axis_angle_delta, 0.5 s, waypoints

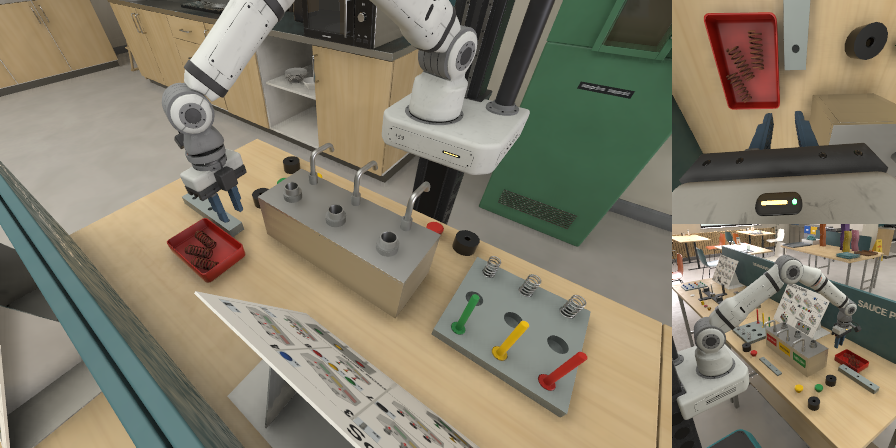R 673 -169 124, -1 7 -100, -100 -7 1, 30. Base. Camera 903 322 556, -55 -46 -70, -63 78 -2

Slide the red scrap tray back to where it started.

position: 0.7 -0.7 -9.1; rotation: -0.67 -0.12 -0.73 5.2
